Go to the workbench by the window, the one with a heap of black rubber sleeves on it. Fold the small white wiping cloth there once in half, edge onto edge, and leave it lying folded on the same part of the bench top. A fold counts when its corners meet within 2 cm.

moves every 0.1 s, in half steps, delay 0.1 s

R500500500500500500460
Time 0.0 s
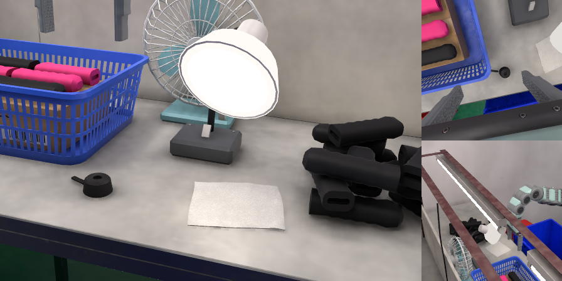C523 R454532416500600500597500476110e450465362

R502504496500500500460
R509510492503500501460
R521520481506498499460e537528465
R534530471511496498460
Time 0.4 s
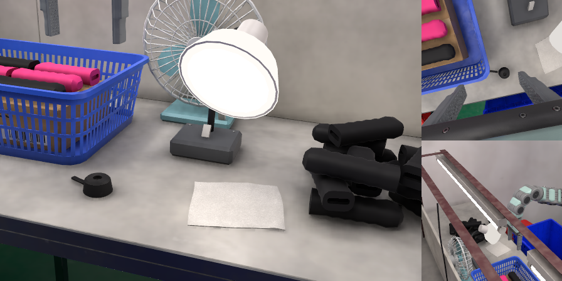C523 R456533415500600501597500476093e451465361

R547542461515496498460
R556554454518494499460
R564558451520494498460
R567560452520494498460
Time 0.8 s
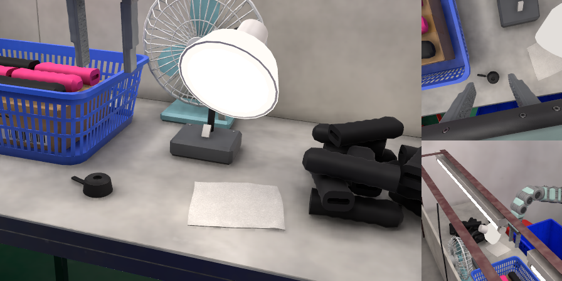C523 R466543406502599512598500480057e461473346

R570558457522494499500e531580406
R576558460522494499500e522582411
R582554471524494498500
R584558474521494497500
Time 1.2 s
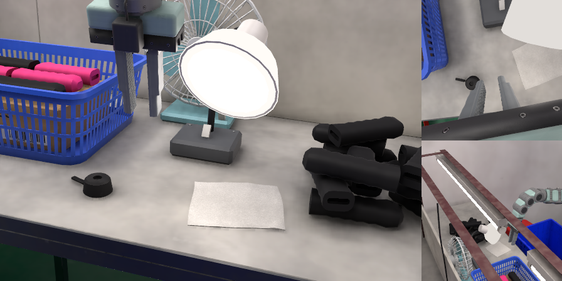C523 R483557397502596528599502485022e469488323

R584554482523494496500
R588554488522496494500
R590550496522496494500
R593548504522494494500
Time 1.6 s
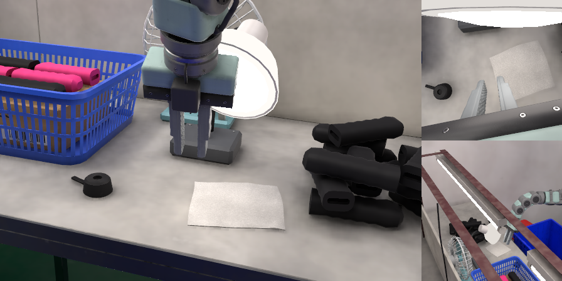C523 R501569394502591542599503490022e472496316

R596548510521496492500
R593548513519496493500
R584542514515498494500
R574536513510500494500e534498552
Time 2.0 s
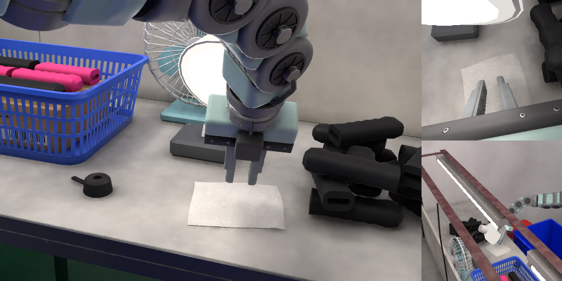C523 R520579397501584554600502494022e478500325

R554528510506500494500
R535516508
R515510503
hold
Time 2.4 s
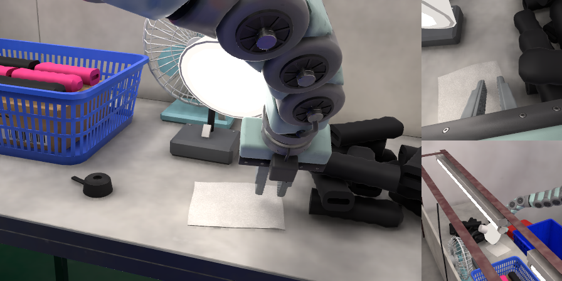C523 R528583399503582557600500495022e483498331

hold
hold
R501500502
R501502502
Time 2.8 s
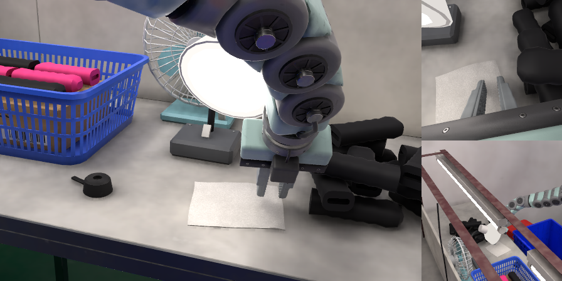C523 R529583399503582557600500494022e483497332

R502504503498498501500
R500506504
R501502506
R500508500
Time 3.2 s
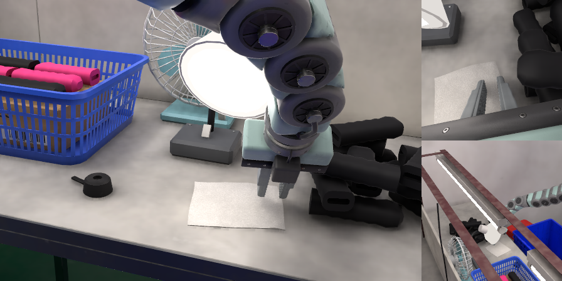C523 R529584400503583556600500495022e485496334

R501508502
R502508503
R499510503
R503510501
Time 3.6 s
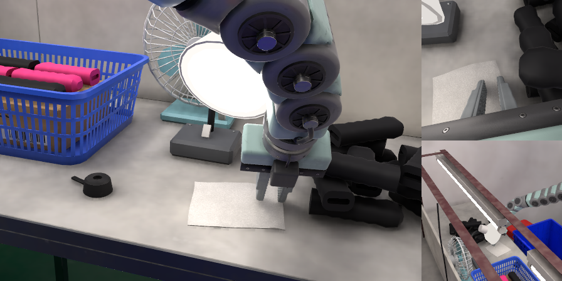C523 R529586400502583556600500495022e486495336

R503508501
R500510500
R496516498
R496500498
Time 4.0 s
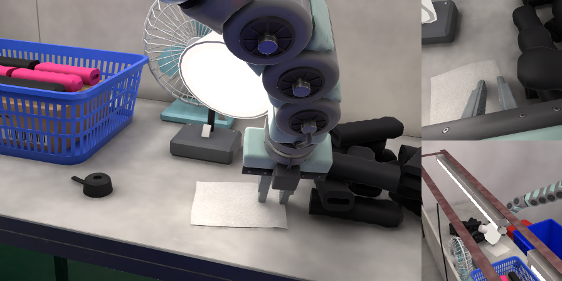C523 R530587401503582557600500495021e488494337

hold
hold
hold
hold
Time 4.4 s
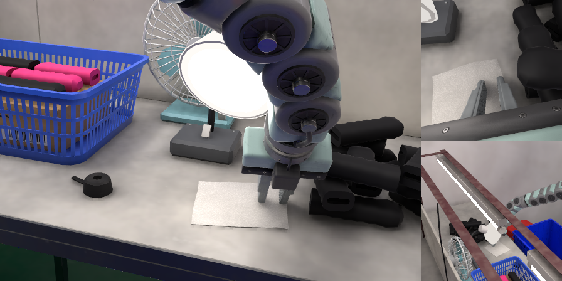C523 R529587400503583556600500495022e487494337

hold
R499502498
R499504498
hold
hold
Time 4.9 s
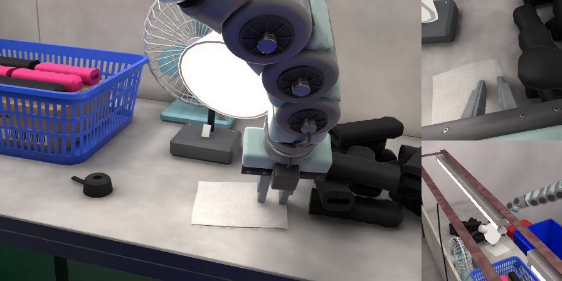C523 R529587400503583556600500495022e487494337

R497504499500500500497
hold
hold
R498504497500500500497
hold
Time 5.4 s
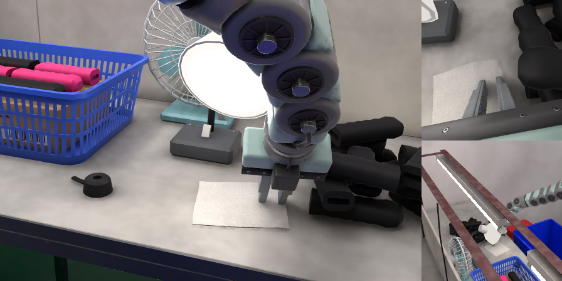C523 R529587400503583556600500495017e487495336

R496506498
R497506499498500501497
R497504499
R496504498498500501497
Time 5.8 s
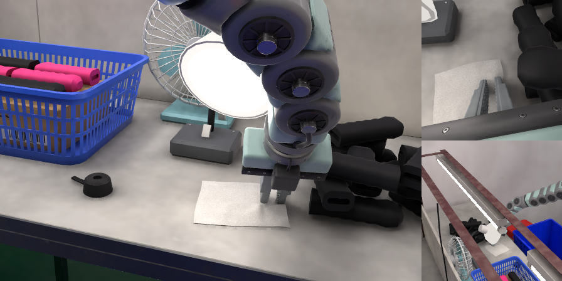C523 R529587400503583556600500495014e487494336

hold
R496504498501500502497
hold
R498506497500500500497
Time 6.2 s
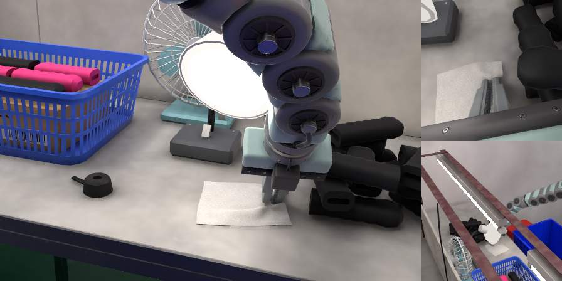C523 R529587400503582557600500495007e487494337

hold
R496506498
hold
hold
R496500498498500497500
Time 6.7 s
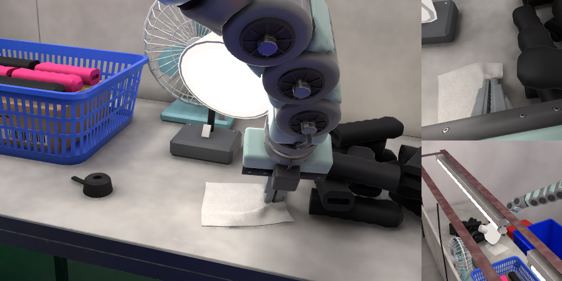C523 R529587400503582557600500495002e487495336

R494496497498500492500
R488486500499500487500
R491474501498500480500
R489468504498500473500
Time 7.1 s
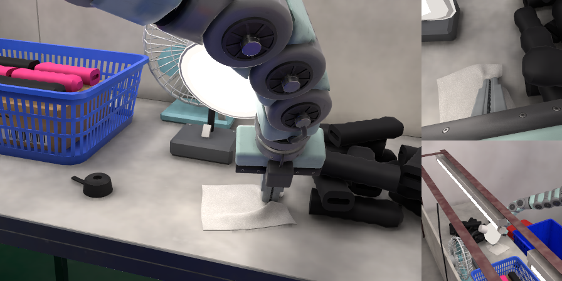C523 R528584399510583554599491495002e478501331

R483470507501500469500
R477476504502498467500
R471480503500498463500
R469484506501500462500
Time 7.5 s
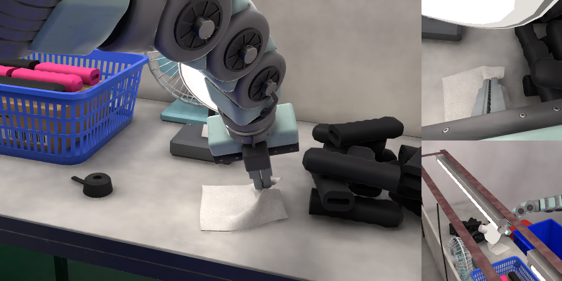C523 R524579399529580553595468496002e468506319

R466490508501498462500
R469496506501498462500
R470502508501498462500
R469506506501498462500
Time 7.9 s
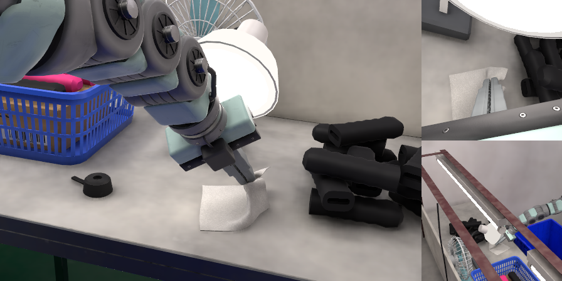C523 R518578400547571552584446497002e461509314

R470506508502498464500
R474512503500500468500
R477522500499500470500
R479524500500500477500
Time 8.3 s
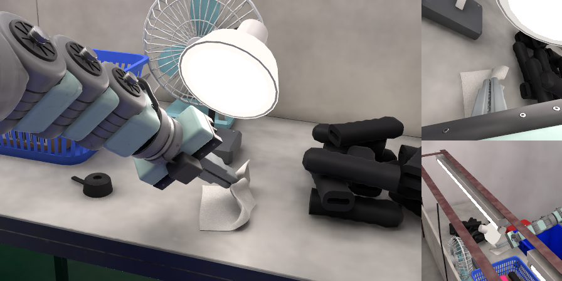C523 R511582401564556553567426497002e446521313

R484522500500500484500
R490512503499498491500
R493504504
hold
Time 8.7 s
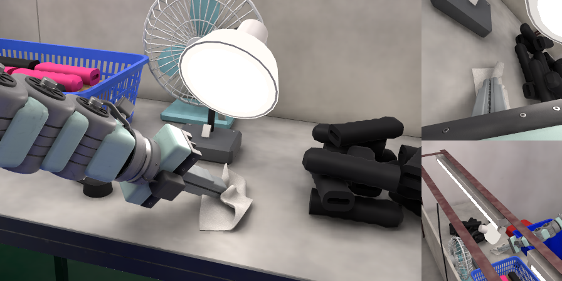C523 R509585401568551553561421498002e440525314

hold
hold
hold
hold
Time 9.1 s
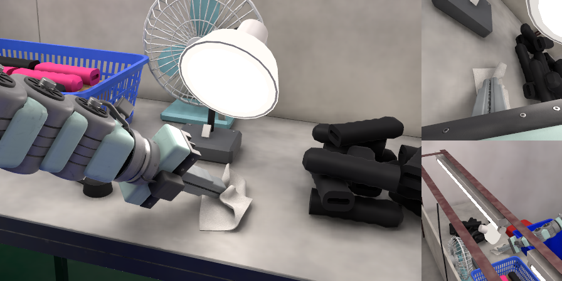C523 R508585401568551553561421498002e440526314

hold
hold
hold
hold
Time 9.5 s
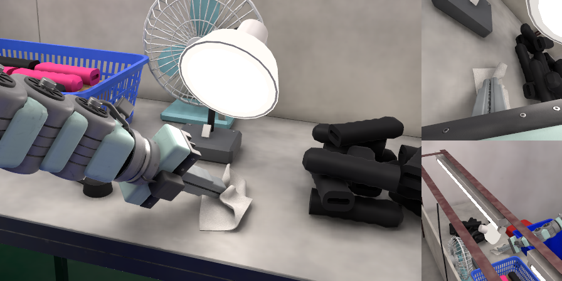C523 R509585401568551553561421498002e440526314

hold
R499492498501500497500
R497478495500500493500
R494460490500500488500
R495444487500502484500
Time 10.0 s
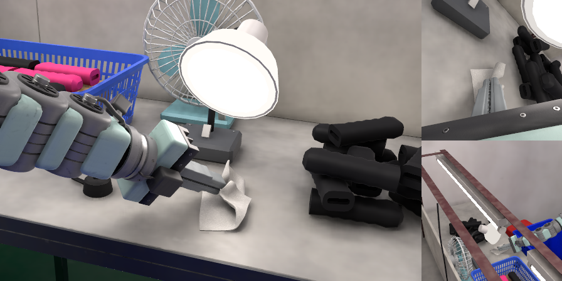C523 R508582400569549553558419498002e440525313

R494438482500502479500
R492434486501500478500
R496450489501500486500
R499470494501502490500
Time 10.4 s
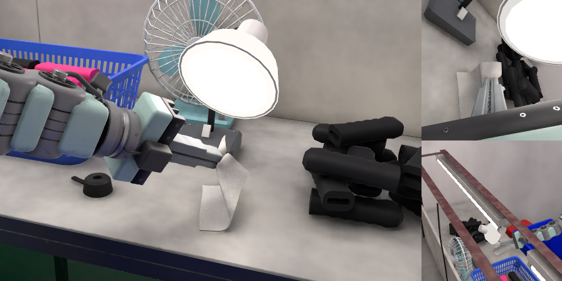C523 R506568397575539553547412498002e439524306

R501484497
hold
hold
hold
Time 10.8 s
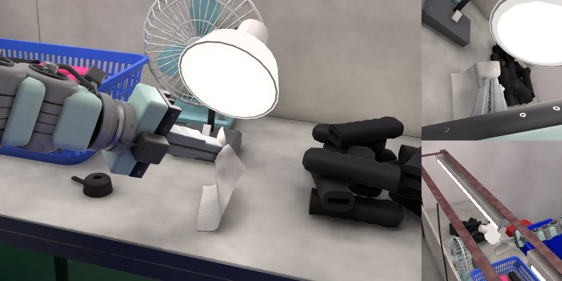C523 R506566396576537553545411497002e438524305

hold
hold
hold
hold
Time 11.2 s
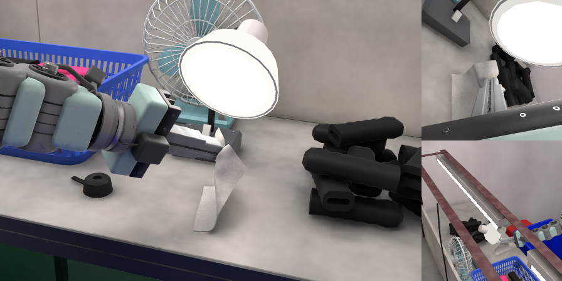C523 R506566397577537553545411497002e438524305

hold
hold
hold
hold
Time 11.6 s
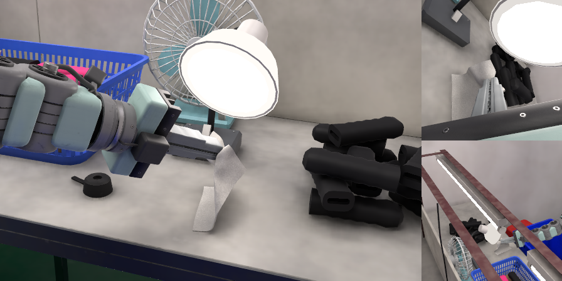C523 R506566397577537553545411497002e438524305

hold
hold
hold
hold
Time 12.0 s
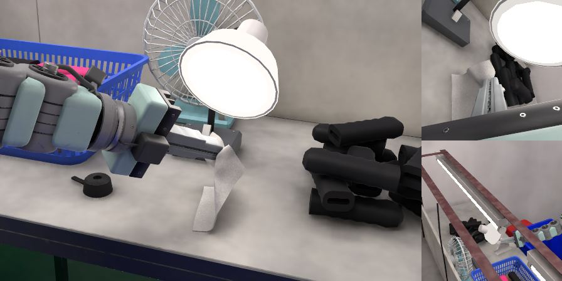C523 R506566397577537553545411497002e438524305

hold
hold
hold
hold
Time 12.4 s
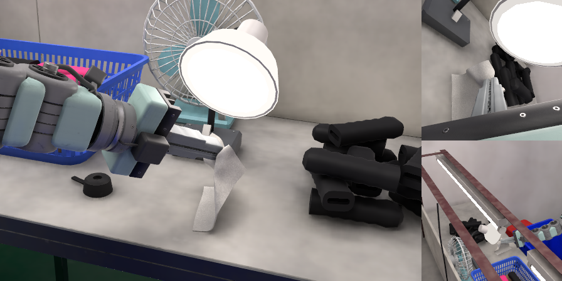C523 R506566397577537553545411497002e438524305

hold
R506508499499500503500
R514518496501500509500
R524532493501498518500
R531546489500498523500
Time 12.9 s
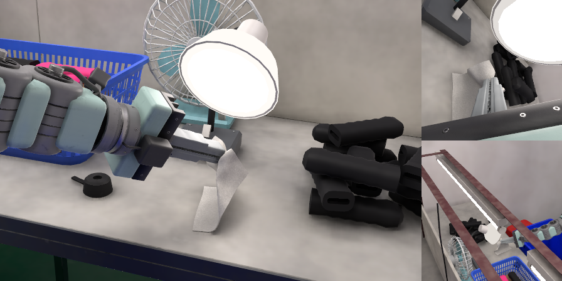C523 R507568396575539553548412497002e439524306

R526550485500498523500
R513548486499500519500
R487542494500500507500
R467530510501500497500
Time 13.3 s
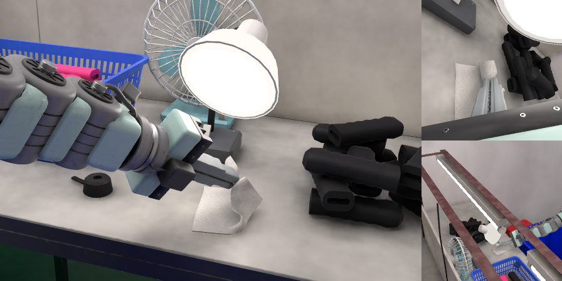C523 R512579394568550553561421497002e443524306

R470522520
R487516521500500500500
R498510513499500503500
hold
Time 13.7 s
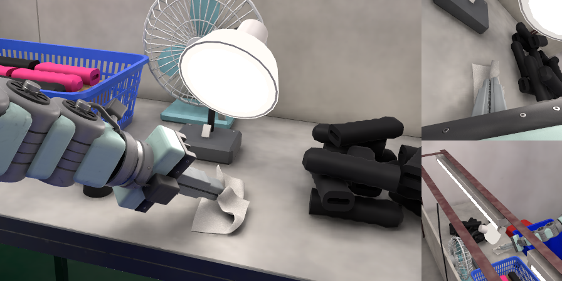C523 R508584398569549554560420497002e439526310

hold
hold
hold
hold
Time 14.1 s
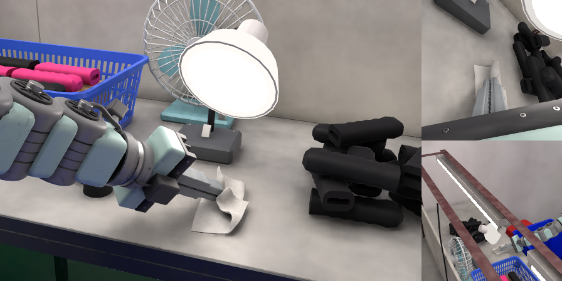C523 R507584397568550553560420497002e439526310

hold
hold
hold
R500498500500500500514
R500496500
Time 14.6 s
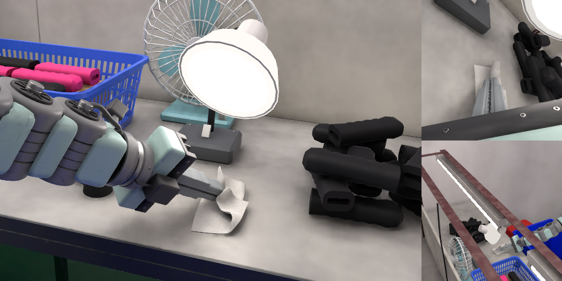C523 R507584397568550553560420497002e439526310

hold
R500500500501500502513
R500498500500500504500
R497494499500500507500
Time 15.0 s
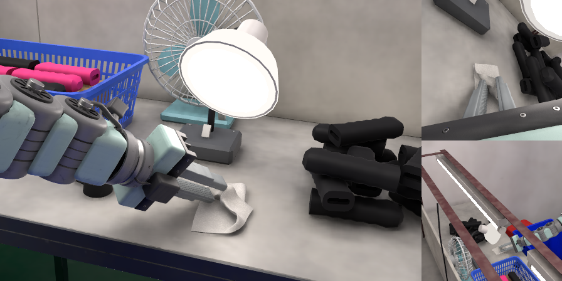C523 R507584397568550554561421497018e439526309

R497492499501500509500
R496492500502500511500
R495490503501500513500
R490490503501500513500
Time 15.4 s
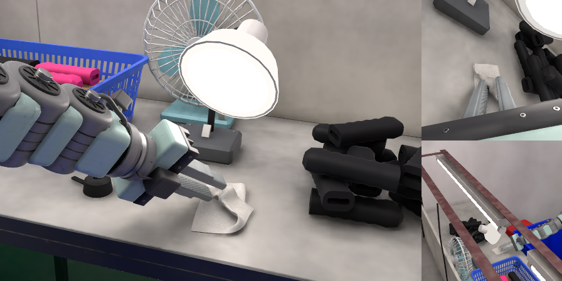C523 R507582397565554554566425497018e442524308

R492492502501500513500
R491494501500500516500
R491494501500500516500
R491492501502500515500
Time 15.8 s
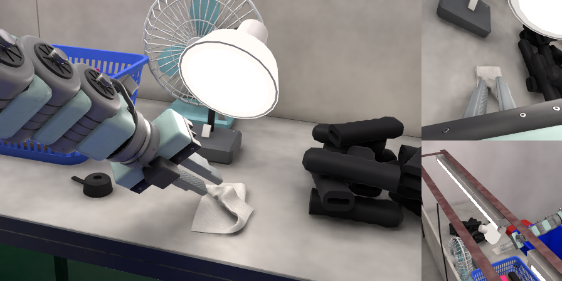C523 R505580397559561554574432497018e446520307

R492494498502500515500
R494494497499500514540
R495492496500500516540
R492490493501500518540
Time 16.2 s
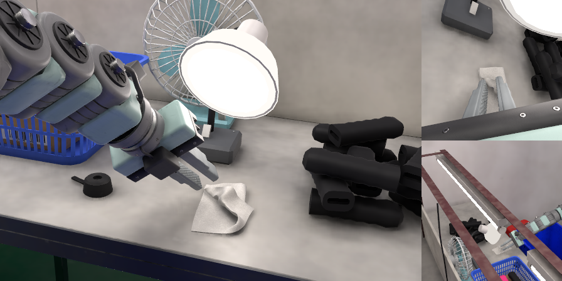C523 R503579397552567554580441496018e451516306

R495484484501500522540
R494478478502498527540
R497472471502498531532
R495472468501500534500
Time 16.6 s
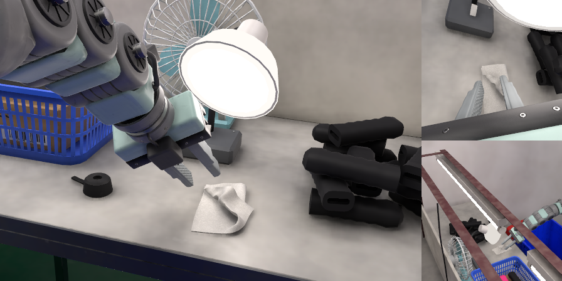C523 R501574393538574555590457496041e460506300

R496474470501500534500
R496478472501500530500e522482478
R499484482500500521500e508500486
R499488491501498513500e504506495
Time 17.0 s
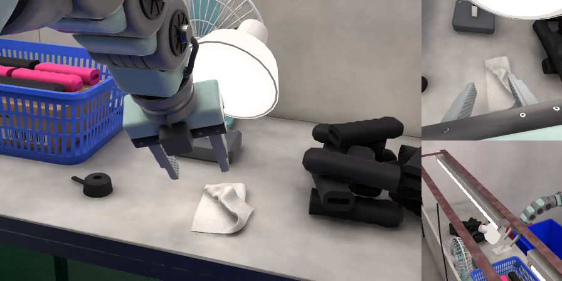C523 R500569387521581555597478495060e465501295

hold
hold
R497502499
hold
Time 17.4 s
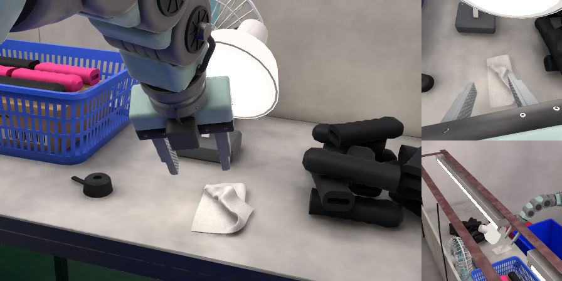C523 R500568386517581556598482496060e465502295

R502500499500500500462
R504504500498498501500
R508506502498494504500
R518512508497488506500
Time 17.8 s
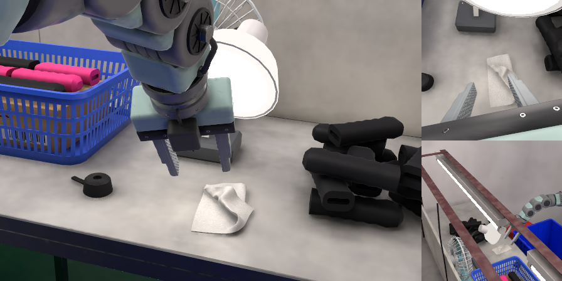C523 R501569387516582555598483497056e465502295

R530516508496482509500
R538518513494476510500
R541522511494474513500
R538522513494474513500
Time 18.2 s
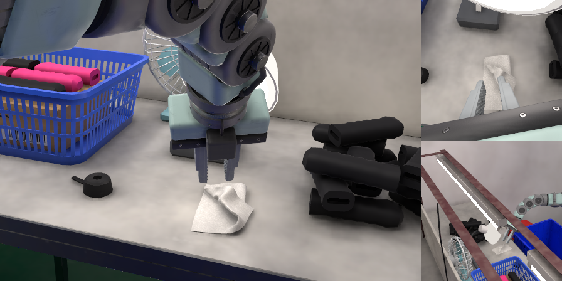C523 R508573389499584554599492515022e474502308

R534520511493476511500
R523522512493480508500
R512528514496486505500
R505532509496494500500
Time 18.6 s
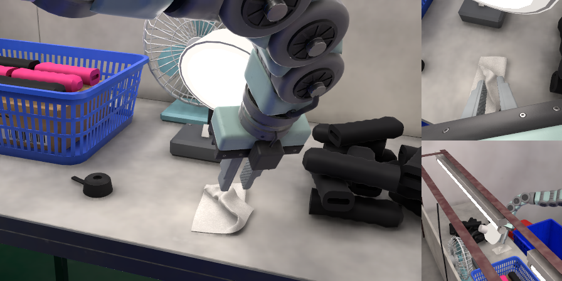C523 R513578391485584552596500529022e481498321

R501528506
R500518504
R499506503497500499500
hold
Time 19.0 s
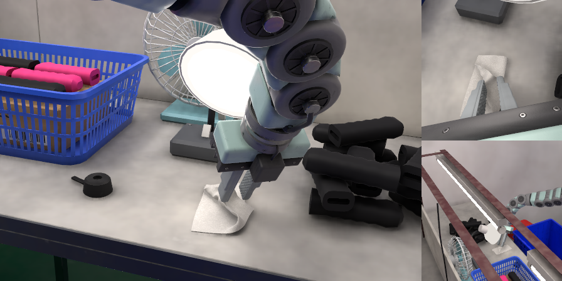C523 R513583393484585550595500531022e483497329

hold
hold
R498504501
R498508501
R498510501501498502500
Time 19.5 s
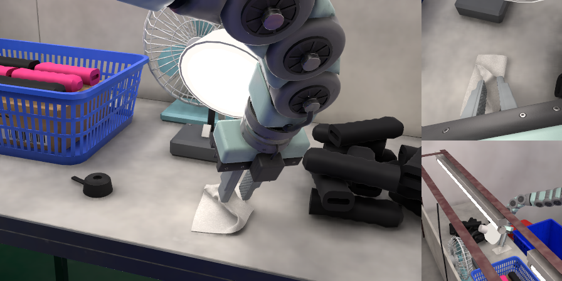C523 R513583393484585549595500531022e482496330

R500510500
R502510499
R499514498
R500512500
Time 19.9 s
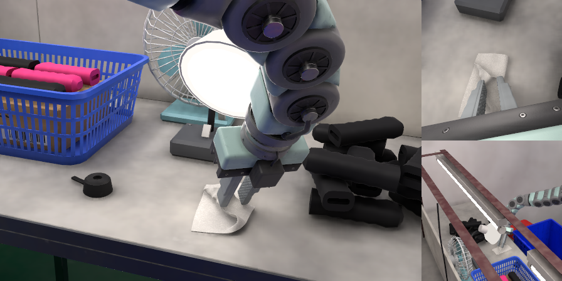C523 R513586393483585550595501532022e484496332

R503510501
R503510501
R499500498
R498500497
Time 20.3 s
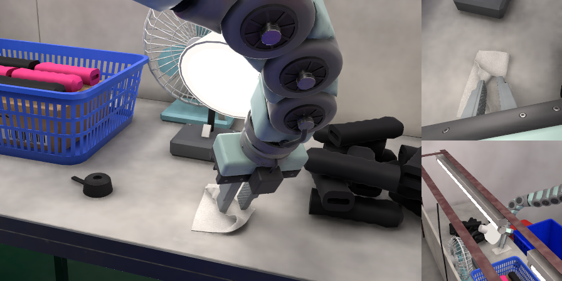C523 R514587393483585550595500532022e484496333

hold
hold
hold
hold
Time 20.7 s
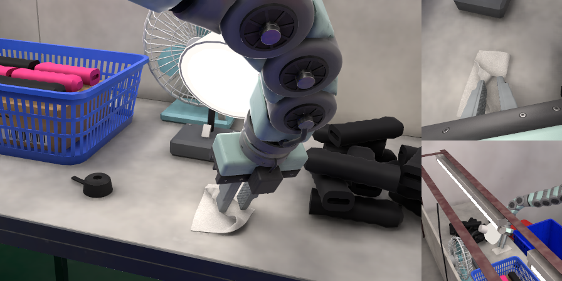C523 R513587393483585550595501532022e484496332

R501502502
R501504502
R500504500
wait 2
R499504498500500500497
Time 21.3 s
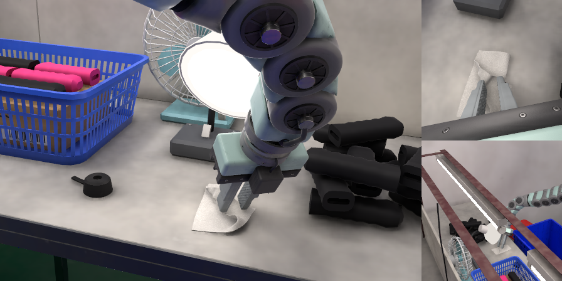C523 R513587393483585550595500532022e484496333

hold
hold
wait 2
R499504498500500500497
hold
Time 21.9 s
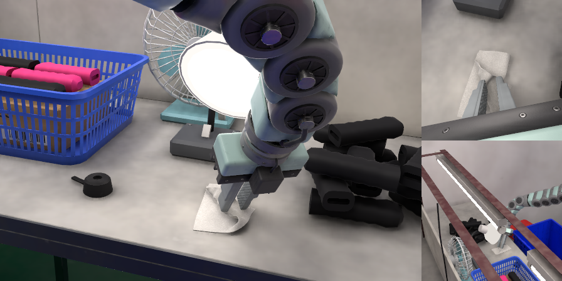C523 R514587393483585550595500532016e484496333

hold
R496506498497500499497
hold
R496504498500500500497
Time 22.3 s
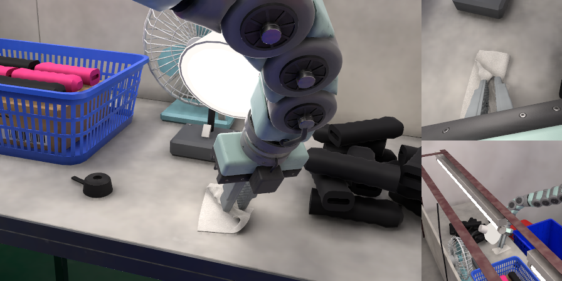C523 R514587393484585549595500532014e484496333

hold
R499504498500500500497
R499506498
R496504498498500501497
